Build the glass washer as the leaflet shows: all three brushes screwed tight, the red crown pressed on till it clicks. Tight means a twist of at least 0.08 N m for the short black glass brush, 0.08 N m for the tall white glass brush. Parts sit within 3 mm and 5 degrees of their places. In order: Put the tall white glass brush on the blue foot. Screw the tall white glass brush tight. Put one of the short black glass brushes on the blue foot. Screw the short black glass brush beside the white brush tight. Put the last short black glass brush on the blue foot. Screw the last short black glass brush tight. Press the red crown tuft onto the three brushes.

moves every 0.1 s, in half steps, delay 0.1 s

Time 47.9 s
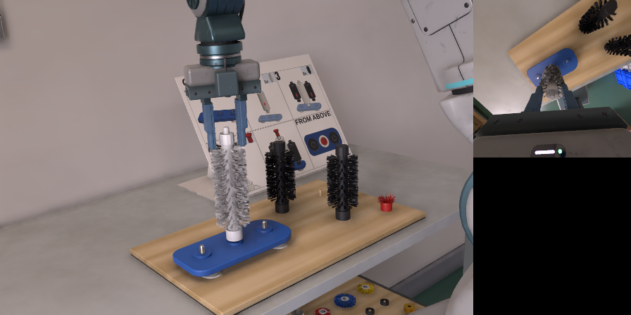C517 R491555452501600499597499525037e530459384

hold
hold
hold
R500500500500500500494
hold
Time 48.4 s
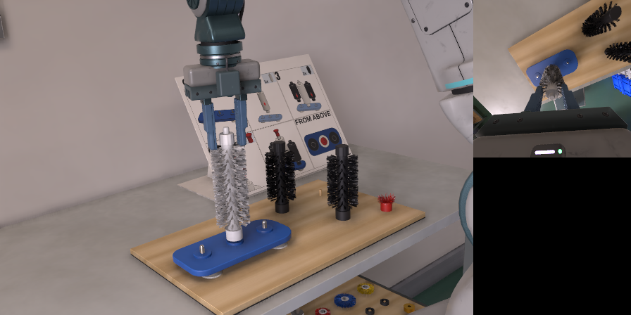C517 R491555452501600499596499528031e530459385

R500500500500500500494
hold
R500500500500500500494
hold
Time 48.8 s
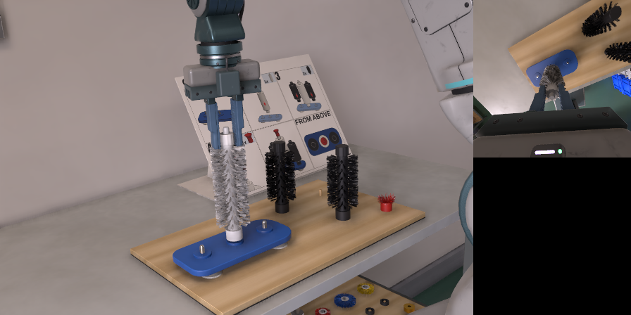C517 R491555452501600499596499528023e530459385

hold
hold
R500500500500500500494
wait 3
R500500500500516500500
R500500500500546500500
R500500500500572500500
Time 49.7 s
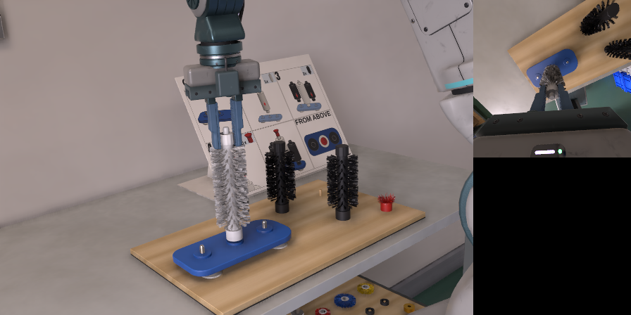C517 R491555452501600499599499514023e530459384

R500500500500582500500
R500500500500584500500
R500500500500582500500
R500500500500582500500
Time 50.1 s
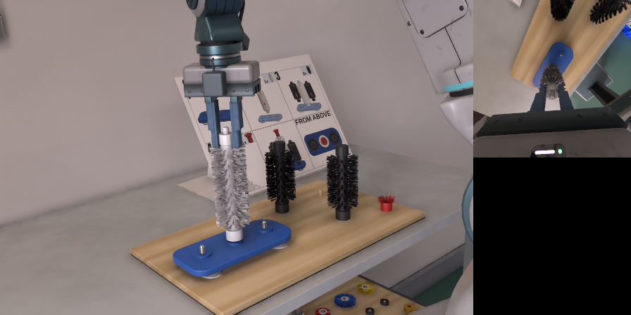C517 R490555452500600499593499463023e528459383

R500500500500582500500
R500500500500584500500
R500500500500584500500
R500500500500582500500
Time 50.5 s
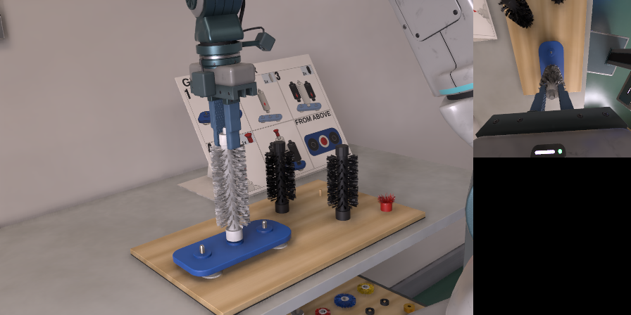C517 R489555452500600499549499413023e525460381

R500500500500582500500
R500500500500582500500
R500500500500582500500
R500500500500584500500
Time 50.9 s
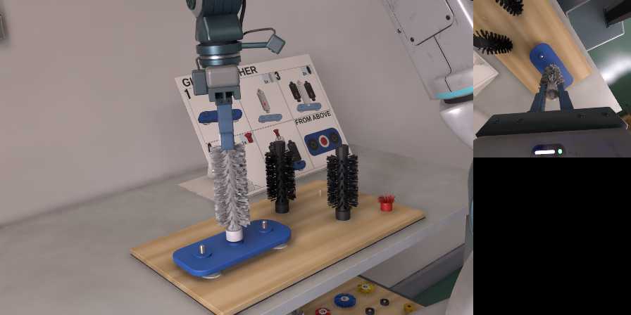C517 R489555453499600499500499400023e523461380

R500500500500584500500
R500500500500582500500
R500500500500582500500
R500500500500582500500
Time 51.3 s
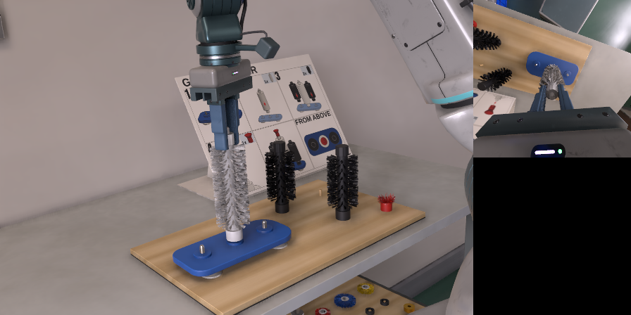C517 R489555454499600500437499422023e518462377

R500500500500580500500
R500500500500564500500
R500500500500544500500
R500500500500532500500
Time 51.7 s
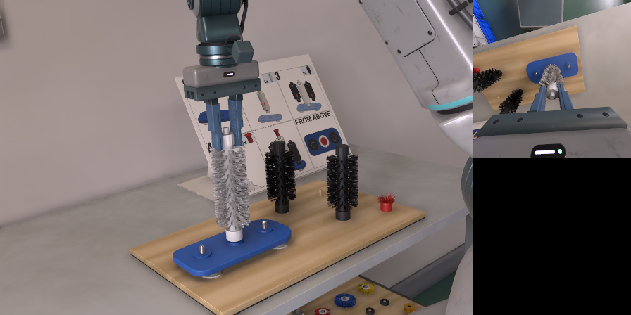C517 R489555454499600500410499456023e515463376

R500500500500530500500
R500500500500520500500
hold
hold
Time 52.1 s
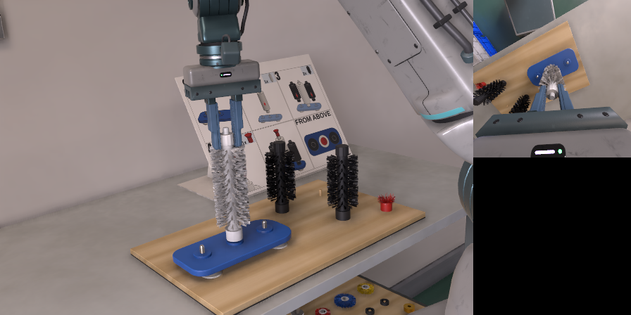C517 R489555454499600500404499472023e509466373

hold
R500500500500500500515
R500500500500500500513
hold
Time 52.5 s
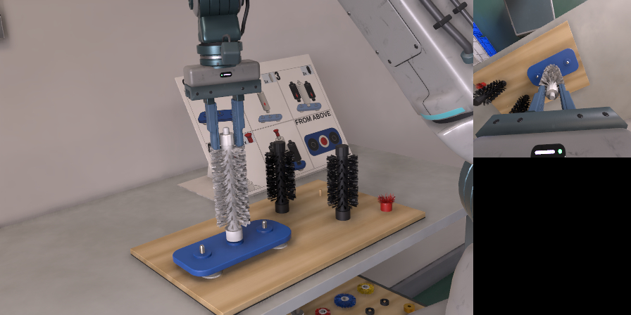C517 R489555454499600500404499472037e509466373

hold
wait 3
R500500500500482500500
R502500499500436500500
R502500501500396500500
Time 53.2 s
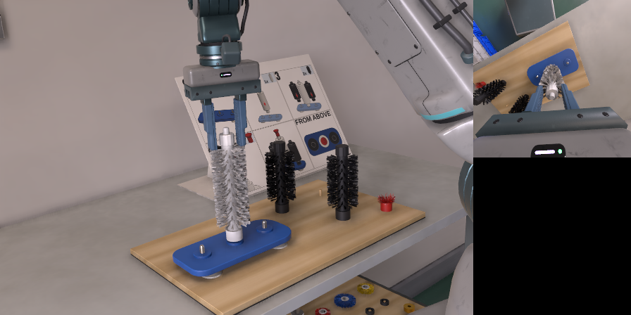C517 R489555454499600500407499463036e511465374

R501500502500378500500
R498500501500376500500
R500500500500374500500
R502500499500374500500
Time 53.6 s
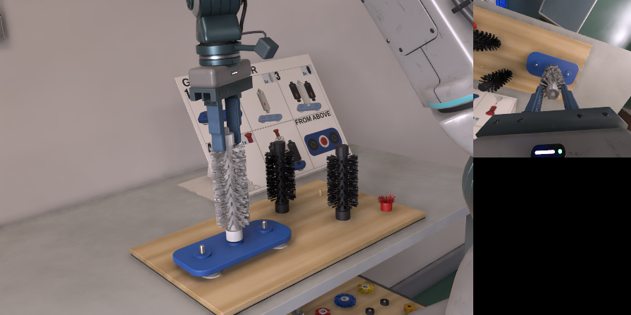C517 R488555453499600499468499405036e519462378

R502500499500376500500
R500500500500376500500
R500500500500376500500
R500500500500376500500
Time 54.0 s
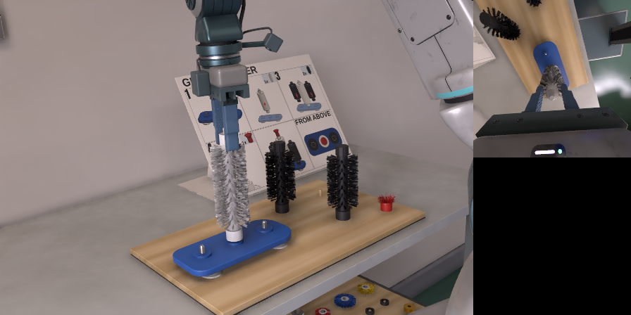C517 R489555452500600499545499410036e523460380

R502500499500376500500
R502500501500374500500
R501500502499374498500
R499500502499394498500
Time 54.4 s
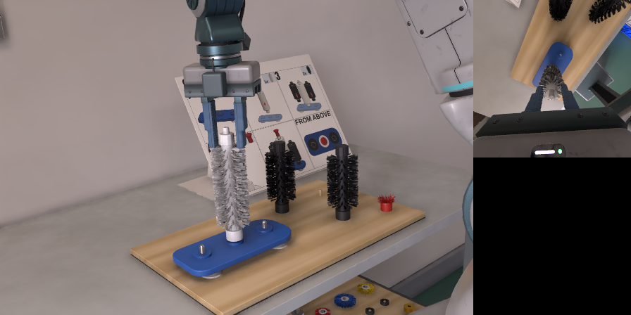C517 R490555452501600499598499479036e529459383

R498500501500440500500
hold
hold
hold
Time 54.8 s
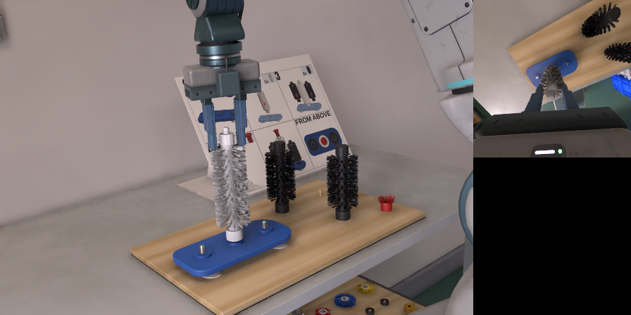C517 R491555452501600500596499528036e531459385

hold
R500500500500500500494
hold
R500500500500500500494
hold
